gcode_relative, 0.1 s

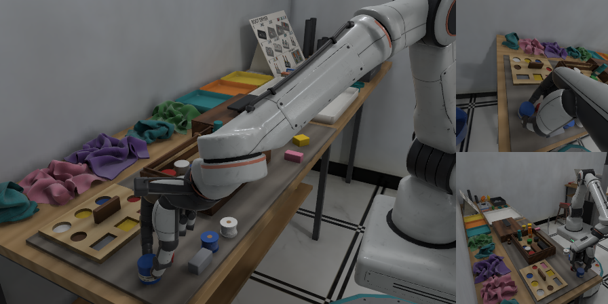R 508 454 53, 16 20 -97, 79 -61 0, 18, tips 22 37 177, 22 93 178, 10 62 97, -14 57 87, -29 56 78. Camera 150 904 536, 38 -81 -44, -90 -43 1

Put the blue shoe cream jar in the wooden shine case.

G91 G1 X0.1 Y0.8 Z8.9 A0.0 B0.0 C0.0 S3.7
M100 (middle) 0.1 0.0 -1.5
M100 (ring) 0.1 -0.1 -1.4
M100 (little) 0.2 0.1 -1.2
